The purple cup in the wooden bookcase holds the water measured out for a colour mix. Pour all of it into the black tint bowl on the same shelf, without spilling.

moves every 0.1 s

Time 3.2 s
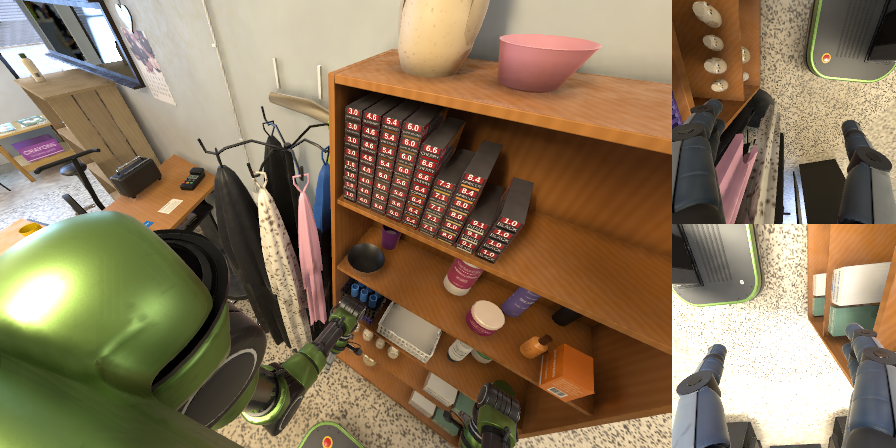C544 R595742265500600500558500581126t500425646i512574647m488574647e558654214 L505742329500600500442500419126t500575645i512426647m488426647e468654278

R500499499 L500499499
R499501499 L500501499
R499505499e500505501 L500505499e500505501
R499511500e500512501 L499511500e500512501
R500518500e500520500 L499518500e500520500
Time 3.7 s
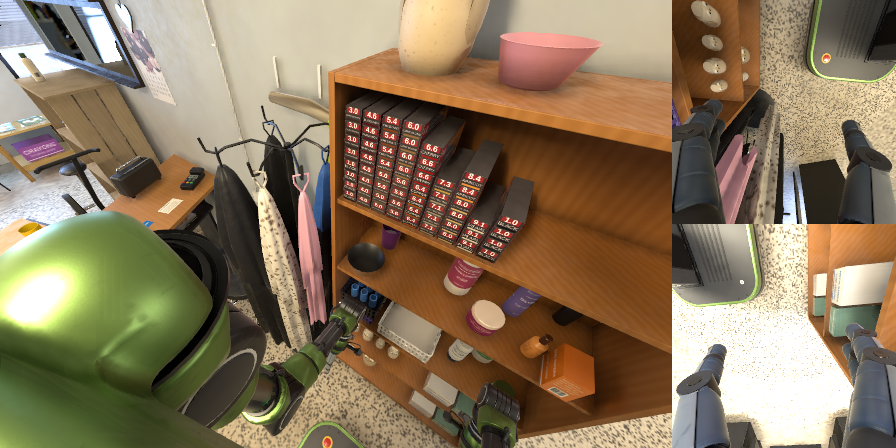C544 R594743265500600500558500581126t500425646i512574647m488574647e558655214 L505743329500600500442500419126t500575645i512426647m488426647e469655279

R500525500e501525501 L499525500e500525500
R500531499e501527502 L500531499e501527502
R500534499e502528502 L500533499e502528502
R500532499e501528501 L500532499e501528502
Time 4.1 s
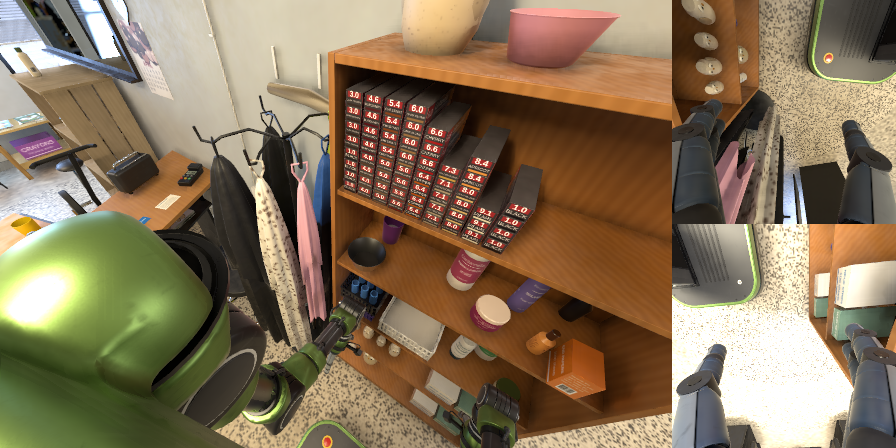C545 R594753268500600500557500582126t500425646i512574647m488574647e558663217 L504753331500600500443500418126t500575645i512426647m488426647e468663281

R499529499e500528501 L499530499e501528501
R499528499e500528500 L499528499e500528501
R499528499e500528501 L499528499e500528501
R499527499e500528500 L500527499e500528500
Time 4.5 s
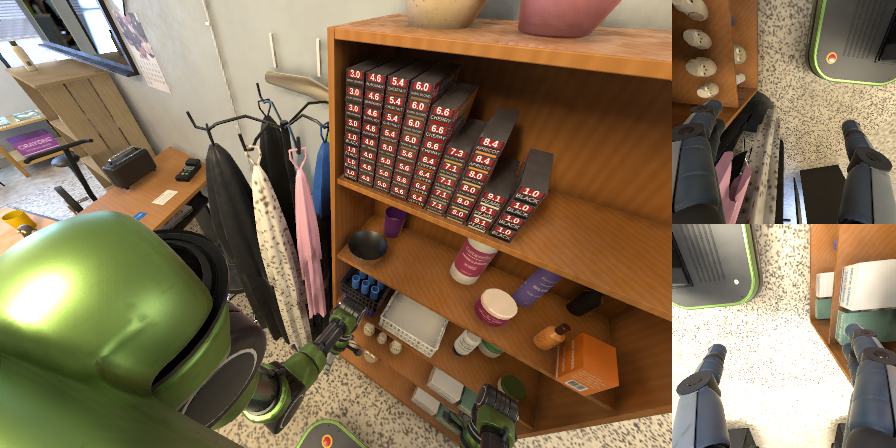C545 R592753263500600500558500582126t500425646i512574647m488574647e556663213 L502753327500600500442500418126t500575645i512426647m488426647e466663277

R500527500e500528501 L500527500e500528500
R500528500e500528501 L500528500e500528501
R500527500e500528500 L500527500e500528500
R499527499e500528500 L499527499e500528500
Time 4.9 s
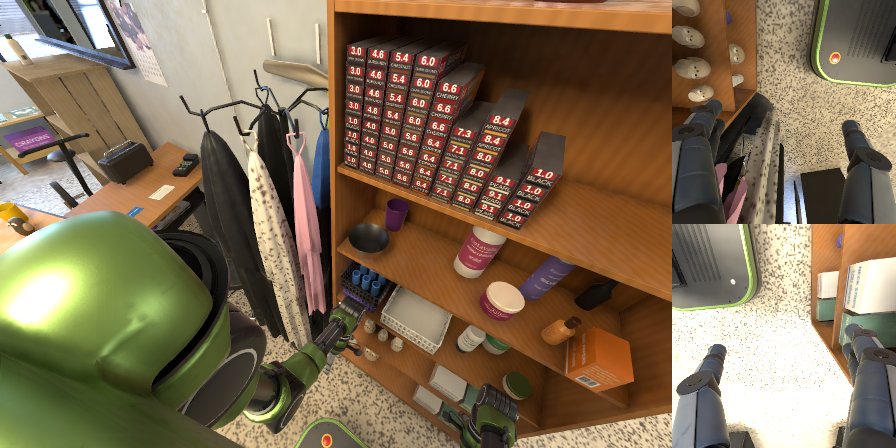C545 R591757262500600500558500581126t500425646i512574647m488574647e555666212 L502757327500600500442500419126t500575645i512426647m488426647e466666277

R499526499e500528500 L499526499e500528500
R499528499e500528500 L499528499e500528500
R500528499e500528501 L500528499e500528501
R500528500e500528500 L500528500e500528500
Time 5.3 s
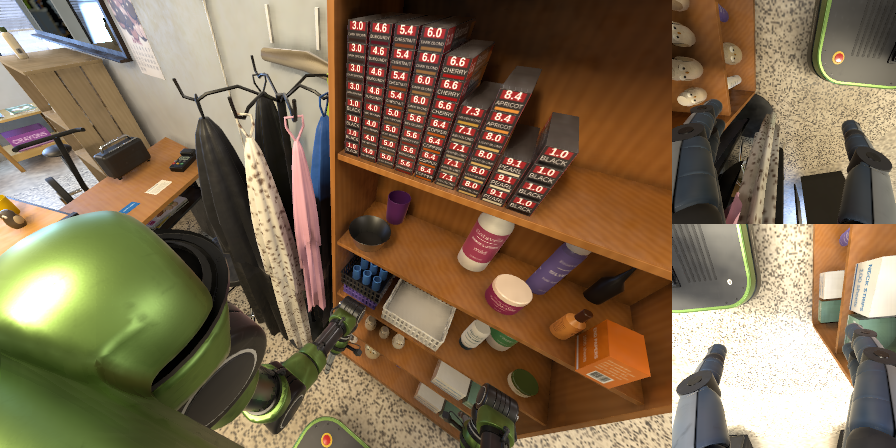C545 R593753265500600500557500582126t500425646i512574647m488574647e557663215 L503753329500600500442500418126t500575645i512426647m488426647e467663278

R500527500e500528500 L500527500e500528500
R500527500e500528500 L500527500e500528500
R499524499e499528499 L499524499e499528499
R499519499e498527498 L499519499e498527498
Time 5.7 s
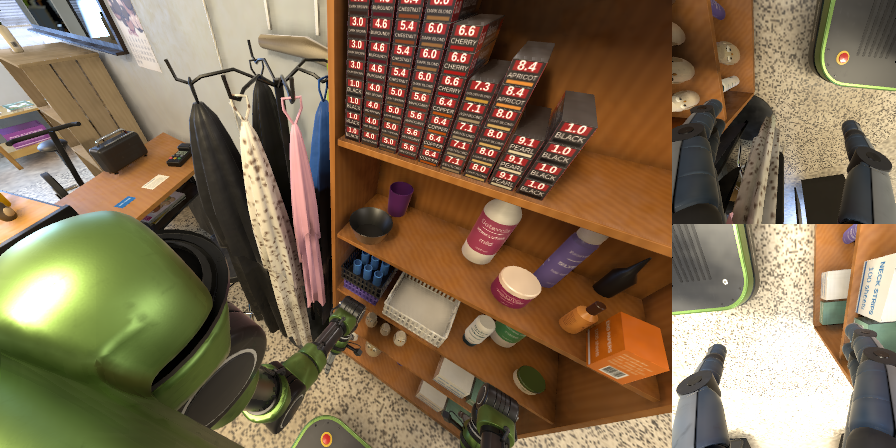C545 R592752265500600500558500582126t500425646i512574647m488574647e556663214 L502752328500600500442500418126t500575645i512426647m488426647e466663278

R499512499e499519498 L499512499e499519498
R500506500
L500502500
hold
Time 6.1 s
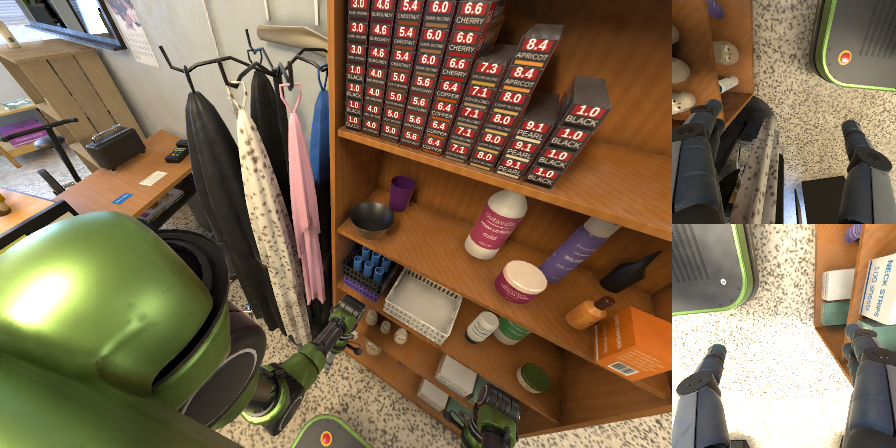C545 R592747264500600500558500582126t500425646i512574647m488574647e556659213 L502747328500600500442500418126t500575645i512426647m488426647e466659277

hold
hold
R500499499501500499500
R500497499
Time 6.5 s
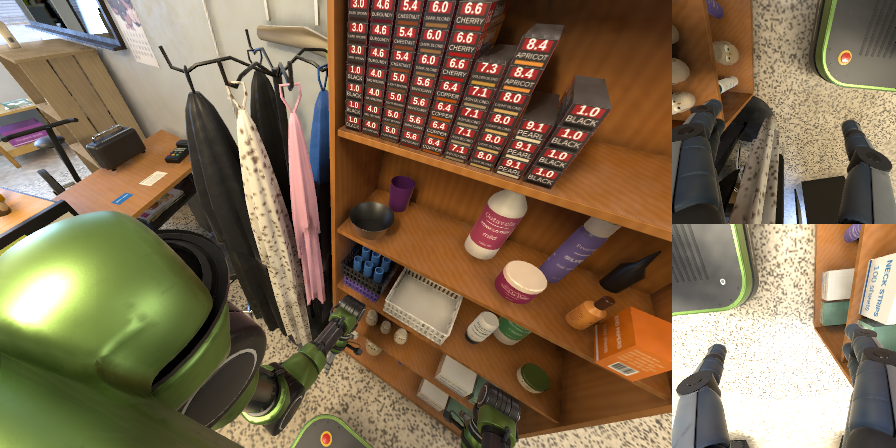C545 R592747264500600500558500582126t500425646i512574647m488574647e556659213 L502747328500600500442500418126t500575645i512426647m488426647e466659277

R498494500502500498500
R497491503503500497500
R494489506504500496500
R492486509505500495500
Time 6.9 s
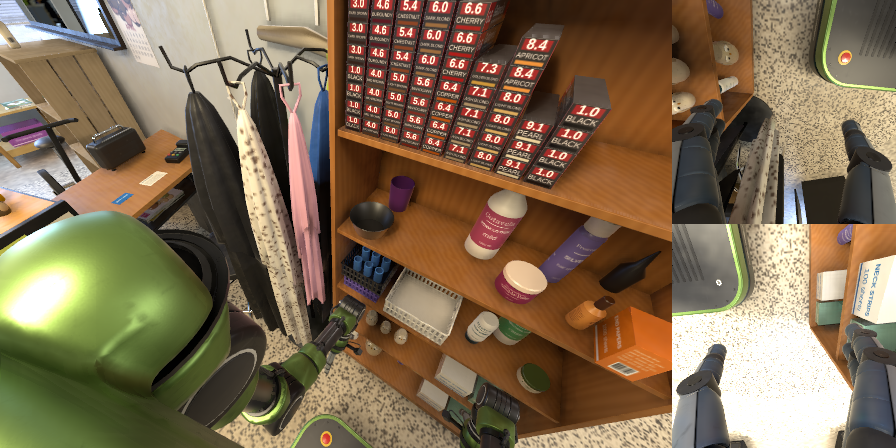C545 R591745265503600503558495582126t500425646i512574647m488574647e555659211 L502747328500600500442500418126t500575645i512426647m488426647e466659277

R490481511506501494500
R489476514507501493500
R488471516508502493500
R487467518510502493500
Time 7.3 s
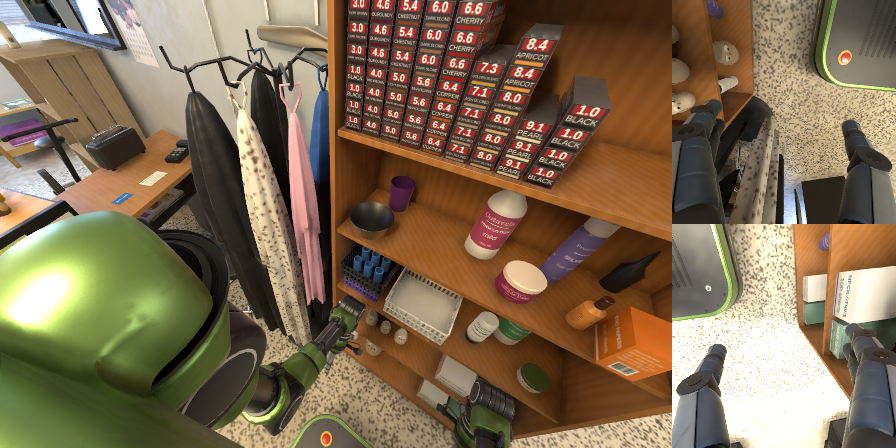C545 R588737270511599511558485580126t500425646i512574647m488574647e551660206 L502747328500600500442500418126t500575645i512426647m488426647e466659277

R485463520511503493500
R484460521511504493500
R483458522512504494500
R482458522512504495500
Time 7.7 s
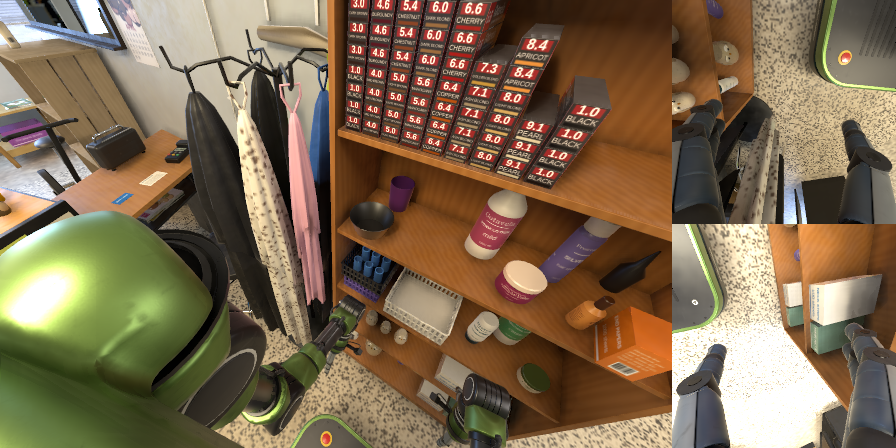C545 R584724278520596522559471575126t500425646i512574647m488574647e549659200 L502747328500600500442500418126t500575645i512426647m488426647e466659277

R481458521512504496500
R481458520512504496500
R481458519513504496500
R481457519513504497500
